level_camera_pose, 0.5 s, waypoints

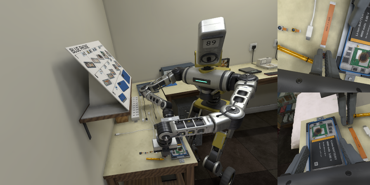R 107 579 589, 2 56 -83, -100 0 -3, 68. L 36 595 506, -3 96 26, 100 2 4, 7. Base. Camera 612, -7 41 91, 99 17 0
R527645397502556417400500497068 L509649377497596526600502504007 B500500500

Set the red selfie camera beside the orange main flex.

R527646397502557418400500497068 L509649376497596526600502504010
